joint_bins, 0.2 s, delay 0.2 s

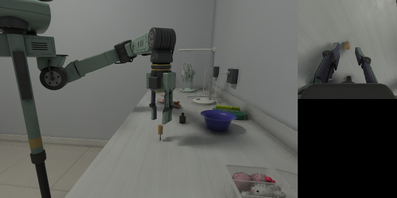R joints 21 110 91 86 70 91 -123, 455 -506 92, 0 0 -100, -28 96 0, 40. Torso joints 530. Camera 103 -905 275, 59 78 -23, 80 -61 0

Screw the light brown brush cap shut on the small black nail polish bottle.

128 126 130 129 130 126 128 62 128
